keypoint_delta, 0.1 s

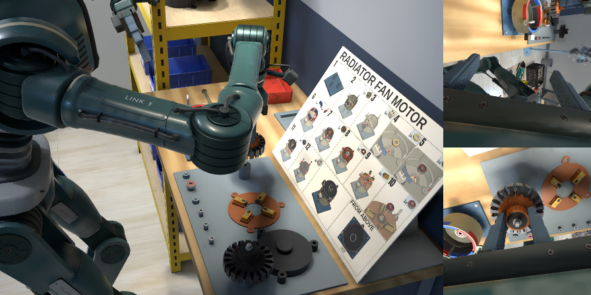R 57 584 888, 0 100 0, 28 0 -96, 33. L -202 532 1204, 40 59 -70, -5 -75 -66, 110. Base. Camera 711, 0 57 82, 100 -1 0

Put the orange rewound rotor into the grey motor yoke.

R500496500505500484495500516 L500500500 B500500500
